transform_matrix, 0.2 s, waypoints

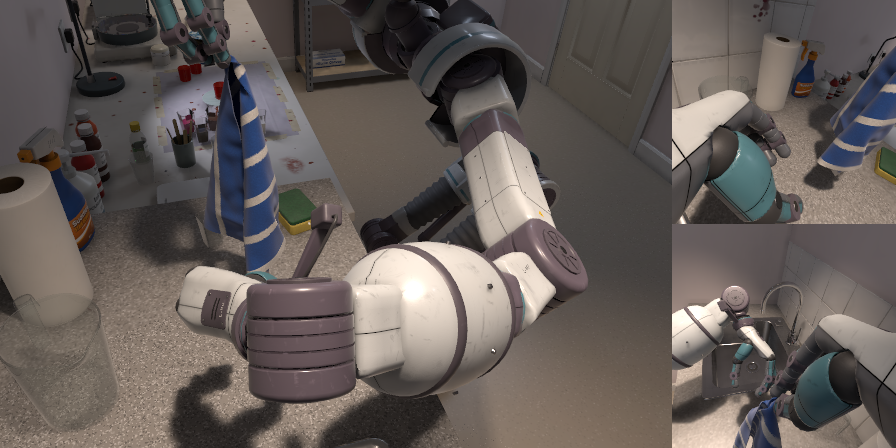R 604 476 573, -24 26 -94, 56 82 8, 0, tips 20 51 152, 31 65 155, 7 58 151. L 607 658 341, -37 -57 -74, -87 48 7, 48, tips 21 -24 153, 30 -92 155, 6 -92 155. Camera 650 1127 832, -22 -75 -63, -96 28 1
right matrix: -0.790 0.564 -0.240 0.604 0.508 0.822 0.257 0.476 0.342 0.081 -0.936 0.573; gripper: 0.000; thumb: 0.020 0.051 0.152; index: 0.031 0.065 0.155; middle: 0.007 0.058 0.151
left matrix: -0.317 -0.873 -0.371 0.607 -0.668 0.483 -0.567 0.658 0.674 0.068 -0.736 0.341; gripper: 0.048; thumb: 0.021 -0.024 0.153; index: 0.030 -0.092 0.155; middle: 0.006 -0.092 0.155

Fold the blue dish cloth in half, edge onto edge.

right matrix: -0.835 0.485 -0.260 0.606 0.433 0.871 0.233 0.476 0.340 0.082 -0.937 0.564; thumb: 0.025 0.081 0.139; index: 0.028 0.042 0.144; middle: 0.007 0.054 0.149
left matrix: -0.374 -0.784 -0.496 0.636 -0.496 0.621 -0.607 0.633 0.784 0.018 -0.621 0.338; gripper: 0.047
